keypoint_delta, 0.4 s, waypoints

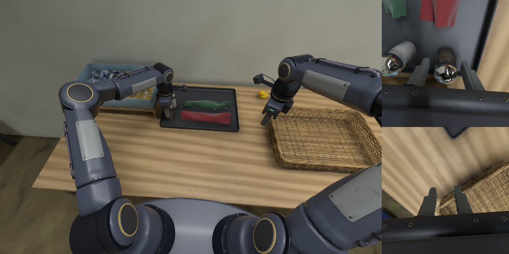R 286 511 391, 0 100 0, 59 0 80, 30. L -112 656 561, 0 100 -1, -8 -1 -100, 56. Base. Head 5 55. Camera 713, 0 82 57, 100 0 0

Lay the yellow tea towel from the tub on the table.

R500500500 L497413495503501499497501499 B500500500 E500500
